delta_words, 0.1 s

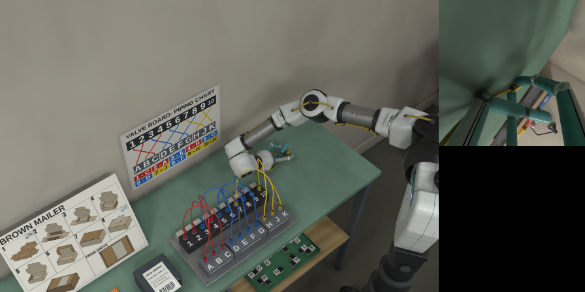R 250 1561 1364, 65 47 59, 35 -88 32, 39, tips 0 54 155, 10 6 200, -11 6 201. Base. Camera 1565, -1 74 67, 100 2 0

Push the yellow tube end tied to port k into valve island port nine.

R up 3 tipaway 0 close 15t500500499i491495497m507497498 B500500500
